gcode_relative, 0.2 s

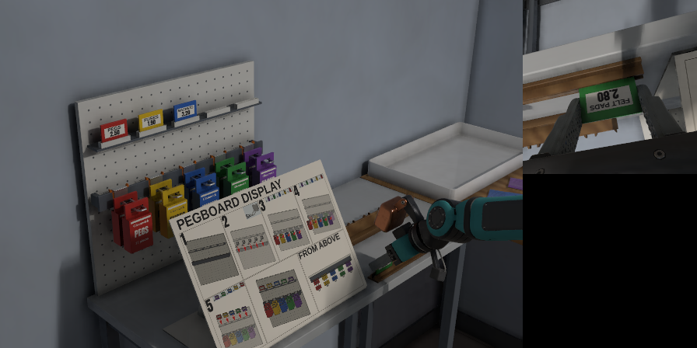R 561 14 858, 70 12 -71, -16 99 1, 59. Camera -416 1041 1672, 75 -53 -40, -57 -82 0

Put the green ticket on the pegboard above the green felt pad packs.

G91 G1 X0.8 Y1.1 Z19.8 A0.0 B0.0 C0.0 S52.2
